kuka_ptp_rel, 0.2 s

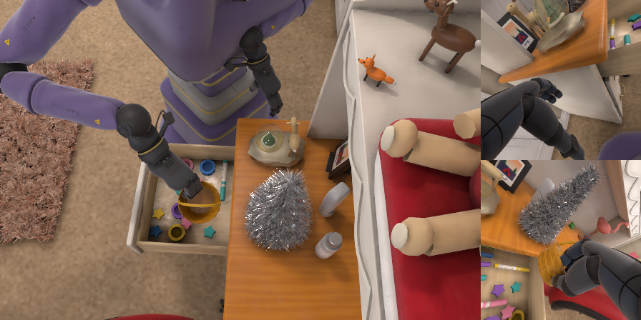R joints -20 63 4 129 25 -51 33, 401 -391 862, 16 -12 -98, 98 15 14, 0, tips 17 33 105, 26 46 106, 7 46 106. L joints 22 10 -81 105 -15 -92 80, 279 -25 720, -8 0 -100, -100 0 8, 83, tips 17 11 104, 26 -92 107, 7 -92 107. Torso joints 342. Camera 700 -488 1657, -31 27 -91, 67 75 0

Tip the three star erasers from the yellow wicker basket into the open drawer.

R: PTP_REL {A1 9.69, A2 -3.53, A3 -7.21, A4 -7.84, A5 -5.31, A6 4.85, A7 -3.53}
R: SET_thumb({thumb_x 1.0, thumb_y 4.7, thumb_z -3.4})
R: SET_index({index_x 0.0, index_y -3.8, index_z -2.0})
R: SET_middle({middle_x 0.0, middle_y -2.3, middle_z -1.0})
